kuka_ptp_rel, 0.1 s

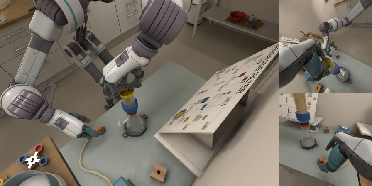R joints 4 45 49 125 73 -79 23, 484 -540 924, 11 41 -91, 97 -25 0, 42, tips 21 15 153, 22 101 154, 9 54 93. L joints 130 -15 -85 53 128 -79 -61, 620 -423 1125, 0 -1 -100, 64 77 0, 4, tips 24 -39 133, 27 -70 135, 9 -56 80. Torso joints 398. Camera 848 -641 1525, -37 47 -80, 86 51 -9

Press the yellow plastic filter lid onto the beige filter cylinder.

R: GRIP(41.9)
L: PTP_REL {A1 0.02, A2 0.01, A3 0.05, A4 0.01, A5 -0.01, A6 -0.03, A7 0.02}
L: GRIP(6.9)
L: SET_index({index_x -0.1, index_y -1.4, index_z 0.2})
